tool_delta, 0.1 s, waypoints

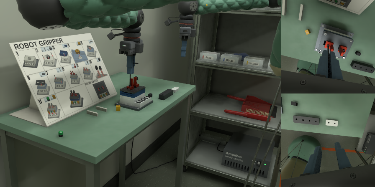R 206 233 1306, 0 100 0, 17 0 99, 30. L -28 277 1115, 0 100 0, 43 0 90, 3. Base. Camera 1224, 1 32 95, 100 -4 0

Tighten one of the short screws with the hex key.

R500500499500500499500 L500500503500500502497 B500500500
